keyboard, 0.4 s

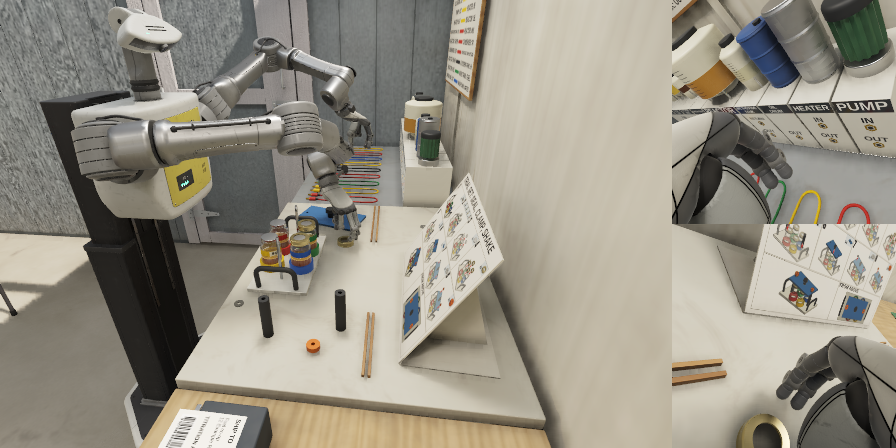R 16 540 1000, 0 100 0, 53 0 -85, 69, tips 12 9 134, 26 94 135, 7 93 135, -11 44 71. L 82 368 1358, 0 100 0, -76 0 -64, 61, tips 12 -12 134, 25 -89 135, 7 -90 135, -11 -43 71. Base. Camera 583, -1 46 89, 100 2 0

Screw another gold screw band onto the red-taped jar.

R> s2 x1 L> r1 s2
